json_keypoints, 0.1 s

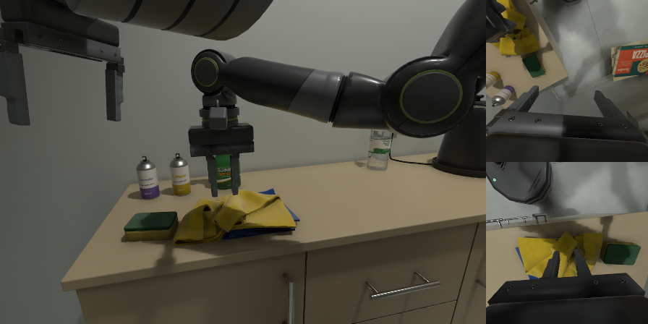R 573 -83 107, 1 0 -100, 73 69 0, 28. L 667 103 266, 10 11 -99, -21 97 9, 110. Camera 299 244 286, 55 -79 -29, -83 -56 -4
{"right": {"points": [572.0, -83.1, 227.0, 555.3, -100.0, 107.0, 590.0, -67.0, 107.1]}, "left": {"points": [654.9, 89.1, 384.7, 653.5, 166.1, 272.0, 680.7, 39.6, 260.2]}}

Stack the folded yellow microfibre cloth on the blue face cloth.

{"right": {"points": [559.5, -91.8, 226.3, 542.0, -108.9, 106.4, 576.8, -76.0, 106.2]}, "left": {"points": [654.9, 88.6, 384.7, 653.6, 165.7, 272.2, 680.8, 39.2, 260.2]}}
